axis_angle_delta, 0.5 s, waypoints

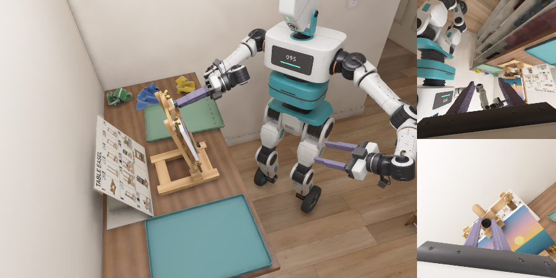R 673 -179 373, 84 -50 -22, -46 -43 -77, 27. L 465 329 237, -10 -92 -38, 98 -1 -22, 70. Base. Camera 1254 546 1042, -51 -52 -69, -65 75 -9

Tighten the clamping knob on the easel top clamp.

right position: 0.0 0.0 0.0; rotation: 0.83 -0.51 -0.22 39.8; gripper: 2.6
left position: 0.0 0.0 0.0
base: 0.0 0.0 0.0
